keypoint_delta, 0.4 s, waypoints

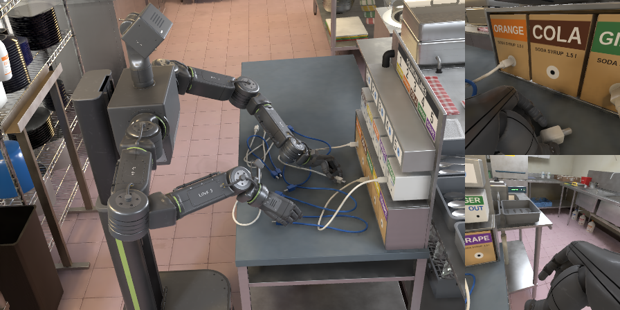R 78 967 1148, 37 82 44, 76 0 -65, 18, tips 12 18 105, 13 60 105, 6 37 62, -8 34 55, -18 33 50. L 268 1163 1561, 50 76 -41, -64 0 -77, 14, tips 13 -21 104, 13 -58 105, 5 -36 62, -8 -34 55, -18 -33 50. Base. Camera 1178, -5 55 83, 100 9 0

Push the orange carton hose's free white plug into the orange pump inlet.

R500500500504500497497500503t500500500i500500500m500500500r500500500l500500500 L500503499503500504498500497t500496500i500505500m500500500r500500500l500500499 B500500500
